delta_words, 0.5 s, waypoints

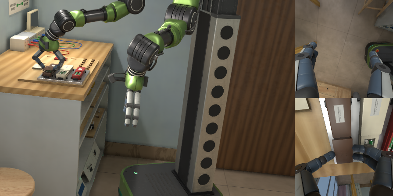R -389 566 1899, 4 100 -1, 100 -4 -5, 38, tips 0 -28 129, 12 27 130, -12 27 131. L -11 516 1302, -7 99 -10, -14 9 99, 126, tips 0 75 145, 12 -74 147, -12 -74 147. Base. Camera 1413, 3 33 94, 100 -10 0

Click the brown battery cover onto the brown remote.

R right 1 down 6 away 1 tipaway 0 close 2t500501500i500499499m500499499 L right 0 B500500500
